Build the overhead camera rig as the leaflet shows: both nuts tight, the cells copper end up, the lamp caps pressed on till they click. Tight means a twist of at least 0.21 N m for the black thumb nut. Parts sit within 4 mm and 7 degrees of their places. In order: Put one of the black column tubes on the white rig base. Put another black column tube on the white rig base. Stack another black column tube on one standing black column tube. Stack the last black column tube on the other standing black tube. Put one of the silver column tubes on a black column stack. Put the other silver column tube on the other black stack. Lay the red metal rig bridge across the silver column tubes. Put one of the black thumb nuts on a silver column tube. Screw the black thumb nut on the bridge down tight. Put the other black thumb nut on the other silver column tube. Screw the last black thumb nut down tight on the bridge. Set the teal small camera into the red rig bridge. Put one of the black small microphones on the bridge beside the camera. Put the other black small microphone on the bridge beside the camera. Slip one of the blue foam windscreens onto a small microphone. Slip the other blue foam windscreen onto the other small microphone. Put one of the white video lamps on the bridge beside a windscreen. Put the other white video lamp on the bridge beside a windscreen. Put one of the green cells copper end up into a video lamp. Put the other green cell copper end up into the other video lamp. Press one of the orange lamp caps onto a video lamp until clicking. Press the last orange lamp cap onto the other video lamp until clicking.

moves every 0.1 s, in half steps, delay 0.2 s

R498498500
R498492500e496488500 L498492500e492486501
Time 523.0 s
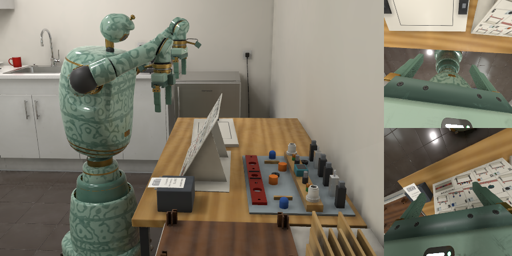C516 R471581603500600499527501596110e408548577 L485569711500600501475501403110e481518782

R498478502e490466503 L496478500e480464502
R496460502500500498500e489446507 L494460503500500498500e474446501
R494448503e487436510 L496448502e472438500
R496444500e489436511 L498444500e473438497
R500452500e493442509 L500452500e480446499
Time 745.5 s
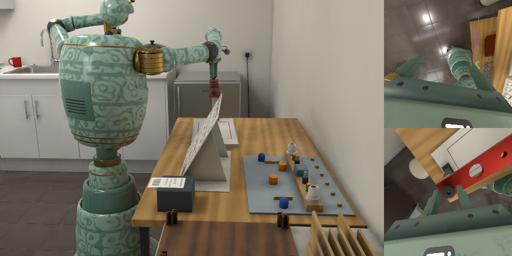C516 R529584787500600499468500405040e518541717 L389559810500600500584500446110e319514796

R500500500500392498500e497512503
R498500500500392498500
R500498498502394500500
R500500498500392500500
R500498500500398498500
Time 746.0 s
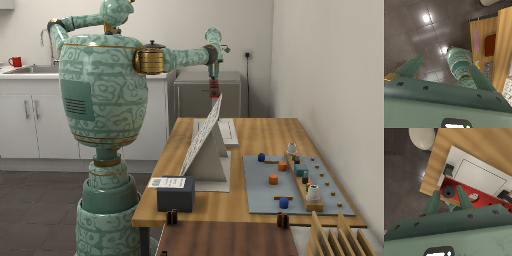C516 R529584787500600500563500422040e517545718 L388559810500600500584500446110e319514796

R498498500500432500500
R498498500500474500500
hold
hold
R500500498500500500460
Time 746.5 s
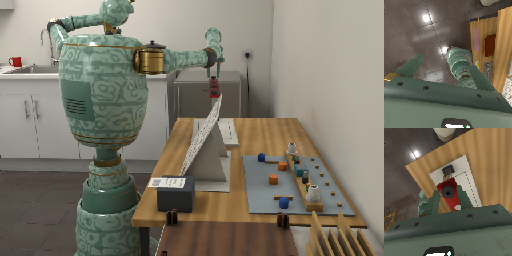C516 R529584787500600500596500472040e516549719 L389559810500600500584500446110e319514796

hold
hold
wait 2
R500504500
R500510500
hold
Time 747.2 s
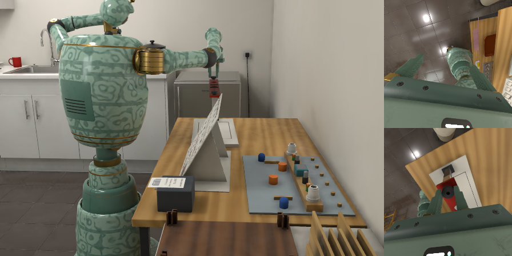C516 R529584787500600500596500472028e516549719 L388559810500600500584500446110e319514796

R500510500500506500500
R500512500500542500500
R500512498500584500500
R500512498500606502500
R500512500500612502500
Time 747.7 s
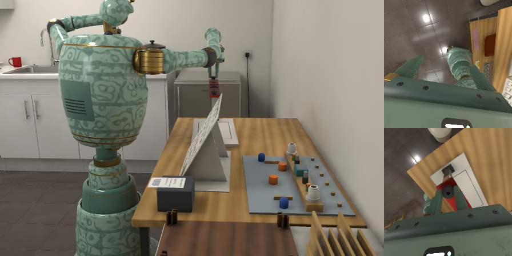C516 R529584787501600500588499453028e516548719 L388559810500600500584500446110e319514796

R500512500500614502500
R500512500500614502500
R500512500500612502500
R500512500500612502500
R500512500500612502500
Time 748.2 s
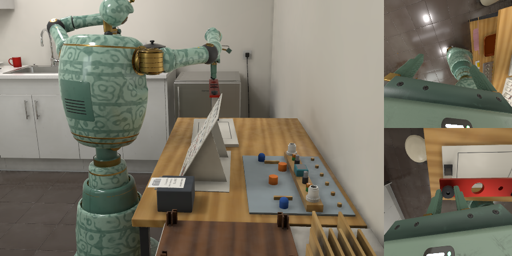C516 R529584787501600500495500400028e518543717 L388559810500600500584500446110e319514796

R500512500500612502500
R500512500500614502500
R500512500500612502500
R500512500500612502500
R500512500500612502500
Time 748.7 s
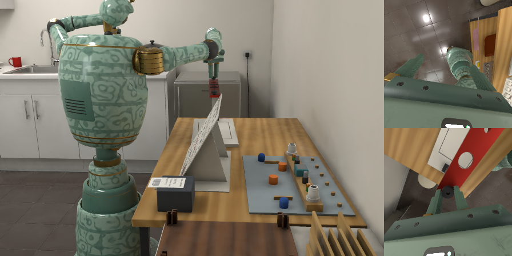C516 R529584787500600500412500452028e518538716 L388559810500600500584500446110e319514796

R500512500500612502500
R500512500500612502500e498478498
R500512500498614502500
R500512500500612502500
R502512500500612502500
